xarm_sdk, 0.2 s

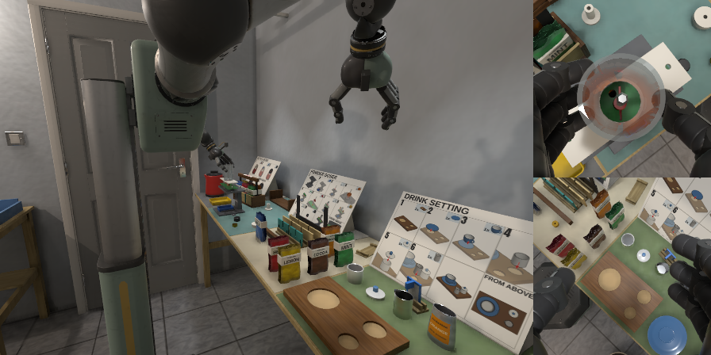R 414 -422 1322, 45 45 -77, 71 -71 0, 79, tips 0 -49 145, 23 47 146, 0 47 147, -23 48 147. L 404 594 1064, 48 -38 -79, -64 -77 -2, 52, tips 0 34 145, 23 -30 146, 0 -35 147, -23 -31 146. Base. Camera -33 -860 1296, 42 89 -19, 90 -43 -1
right.set_servo_cartesian([414.4, -422.3, 1321.6, -179.9, -39.7, 44.9])
right.set_gripper_position(532)
right.move_thumb(0.0, -49.2, 144.9)
right.move_index(23.0, 47.5, 146.5)
right.move_middle(0.0, 47.4, 146.5)
right.move_ring(-23.0, 47.6, 146.6)
left.set_servo_cartesian([404.1, 594.0, 1063.7, -178.5, -37.7, -40.9])
left.set_gripper_position(348)
left.move_thumb(0.0, 34.5, 144.5)
left.move_index(23.0, -29.9, 145.8)
left.move_middle(0.0, -34.9, 146.6)
left.move_ring(-23.0, -30.7, 146.1)
base.move(0.0, 0.0, 0.0)

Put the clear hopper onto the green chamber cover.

right.set_servo_cartesian([414.5, -422.1, 1321.7, -179.8, -39.8, 44.8])
right.set_gripper_position(534)
right.move_thumb(0.0, -49.0, 144.8)
right.move_ring(-23.0, 47.5, 146.6)
left.set_servo_cartesian([403.9, 594.9, 1057.7, -178.3, -37.3, -41.0])
left.set_gripper_position(248)
left.move_thumb(0.0, 13.5, 139.0)
left.move_index(23.0, -21.0, 144.0)
left.move_middle(0.0, -18.8, 143.6)
left.move_ring(-23.0, -20.6, 144.1)
base.move(-0.1, 0.0, 0.0)
